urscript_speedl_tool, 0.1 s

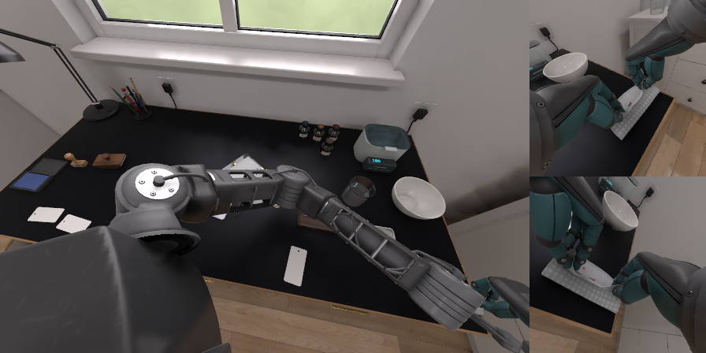R 527 534 -19, 10 99 -11, 28 8 96, 0, tips 17 48 121, 23 57 126, 4 50 123, -12 50 122. L 428 535 3, 26 91 -31, -67 -7 -74, 0, tips 14 -44 123, 22 -53 126, 4 -52 125, -13 -47 122. Base. Camera 583, 0 84 54, 100 0 0

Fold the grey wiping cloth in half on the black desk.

speedl(in_tool([0.000, 0.000, 0.000, 0.00, 0.00, 0.00]), a=5) # right
rq_move(255) # right
set_thumb([0.000, 0.000, 0.000]) # right
set_index([0.000, 0.000, 0.000]) # right
set_middle([0.000, 0.000, 0.000]) # right
set_ring([0.000, 0.000, 0.000]) # right
speedl(in_tool([0.000, 0.000, 0.000, 0.00, 0.00, 0.00]), a=5) # left
rq_move(255) # left
set_thumb([0.000, 0.000, 0.000]) # left
set_index([0.000, 0.000, 0.000]) # left
set_middle([0.000, 0.000, 0.000]) # left
set_ring([0.000, 0.000, 0.000]) # left
set_base([0.000, 0.000, 0.00])
